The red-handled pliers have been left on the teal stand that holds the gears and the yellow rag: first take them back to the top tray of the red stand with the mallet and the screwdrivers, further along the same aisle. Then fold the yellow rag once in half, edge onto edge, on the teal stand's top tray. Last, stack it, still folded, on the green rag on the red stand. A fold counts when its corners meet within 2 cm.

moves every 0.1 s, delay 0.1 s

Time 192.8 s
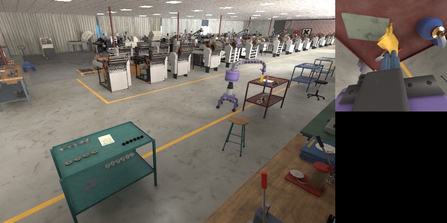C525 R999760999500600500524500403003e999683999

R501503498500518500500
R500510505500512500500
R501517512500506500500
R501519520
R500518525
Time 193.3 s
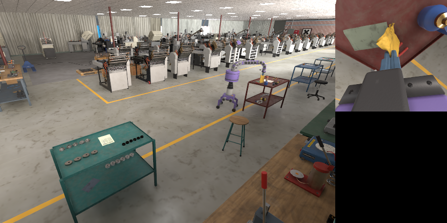C525 R999766999500600500499500400003e999689999

R500515528e501505519
R499515529e501506519
R499517528e502508519
R499518527
R499520526
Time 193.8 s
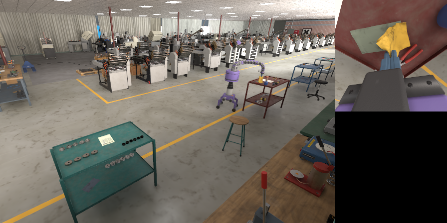C525 R999776999500600500498500400003e999691999

R498521525
R498521525
R499521524
R498522523
R499522523
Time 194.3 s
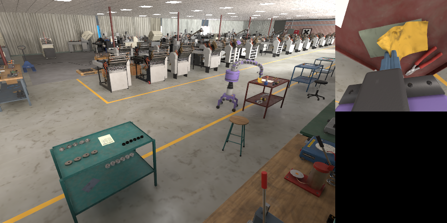C525 R999788999500600500498500400003e999696999

R500522521
R499521520
R499518518
R499516516
R498515513
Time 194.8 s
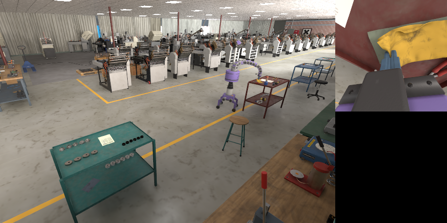C525 R999801999500600500499500400003e999703999

R498513511
R498511508
R499509506e503513508
Re501509505
hold
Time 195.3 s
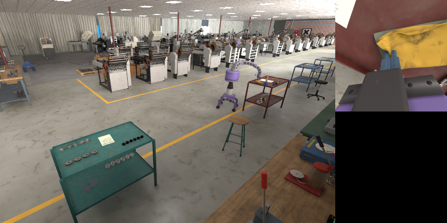C525 R999808999500600500499500400003e999708999

hold
R499499499500501500500
hold
hold
R498497500
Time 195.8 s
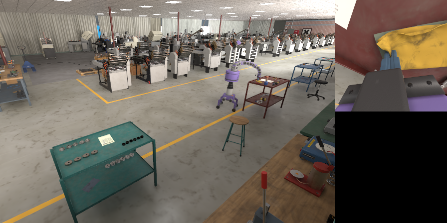C525 R999809999500600500498500400003e999709999

hold
R499498500500500500526
hold
hold
hold
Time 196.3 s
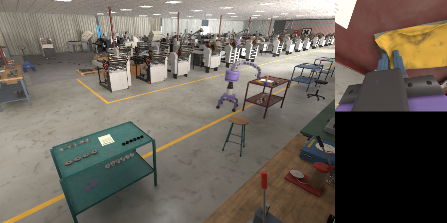C525 R999809999500600500498500400018e999709999

hold
hold
R498493499
R498483499
R499472498500500500507
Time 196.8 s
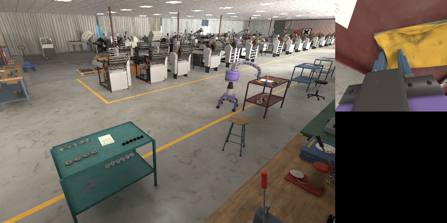C525 R999807999500600500498500400029e999708999

R499463494500500500500
R500457487500500500522
R501455480e496478491
R501457475500500500528
R500458474
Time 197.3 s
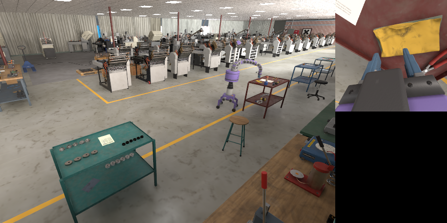C525 R999787999500600500498500400059e999694999

R501459474500500500525
R501462477
R500469481499499500513
R499479486
R499487492
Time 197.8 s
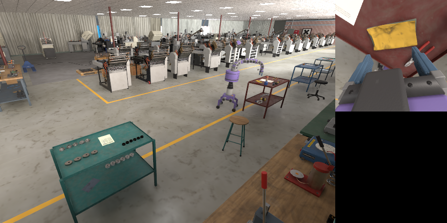C525 R999769999501600500499500400094e999683999

R500493496
hold
hold
hold
hold
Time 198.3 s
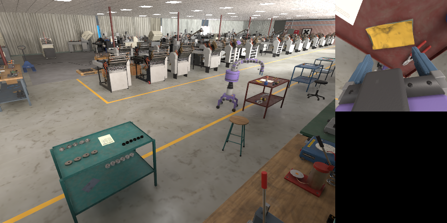C525 R999767999500600500498500400094e999682999

hold
hold
hold
hold
hold
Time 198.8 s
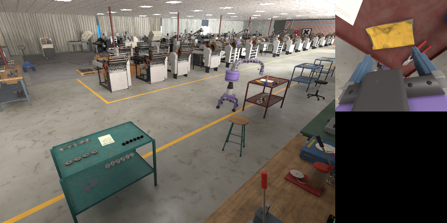C525 R999767999500600500498500400094e999682999

done
